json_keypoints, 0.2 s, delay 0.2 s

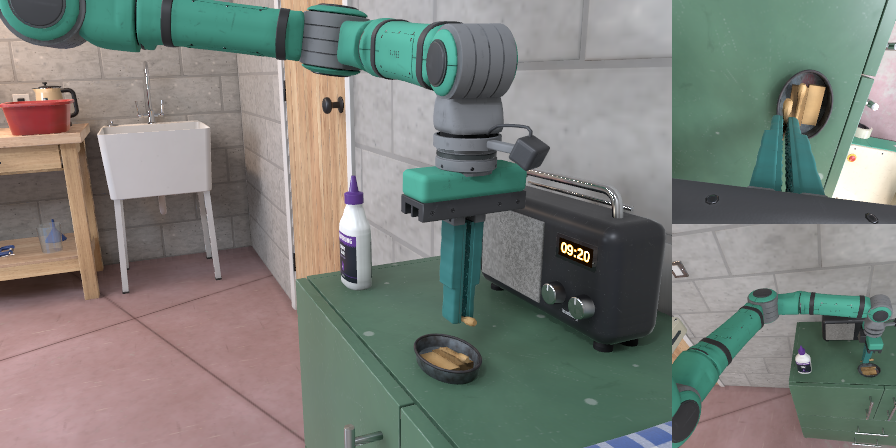R 486 -483 859, -1 4 -100, -100 -5 0, 5. Camera 163 -1009 1129, 31 91 -26, 94 -33 -3
{"arm": {"points": [487.1, -488.1, 979.1, 498.6, -482.7, 859.1, 474.0, -483.9, 859.3]}}

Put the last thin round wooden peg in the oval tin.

{"arm": {"points": [453.3, -504.1, 948.4, 462.8, -498.7, 828.5, 442.8, -499.7, 828.6]}}
